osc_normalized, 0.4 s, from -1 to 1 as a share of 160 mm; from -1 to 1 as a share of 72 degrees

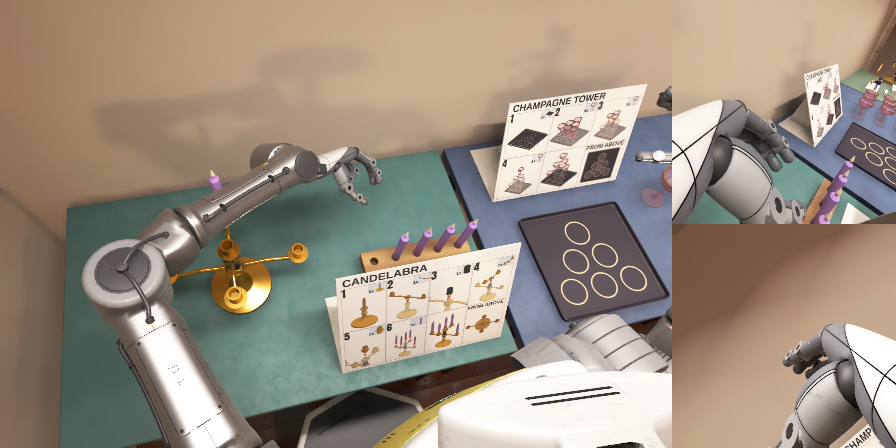R 316 -593 558, 86 50 -12, 51 -80 30, 104, tips 9 -10 133, 25 112 135, 7 113 135, -11 113 131. L 556 -192 304, -62 -43 -65, -57 82 1, 40, tips 14 -22 134, 25 -78 135, 7 -79 135, -11 -44 71. Base. Camera 185 171 1123, 36 -28 -89, -50 -86 7

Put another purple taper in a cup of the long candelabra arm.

[0.000, 0.000, 0.000, 0.000, 0.000, 0.000, -1.00, 0.000, 0.000, 0.000, 0.000, 0.000, 0.000, 0.000, 0.000, 0.000, 0.000, 0.000, 0.000, -0.202, -0.208, -0.526, -0.011, 0.004, -0.103, 0.22, 0.000, 0.000, 0.000, 0.000, 0.000, 0.000, 0.000, 0.000, 0.000, 0.000, 0.000, 0.000, 0.000, 0.000, 0.000]
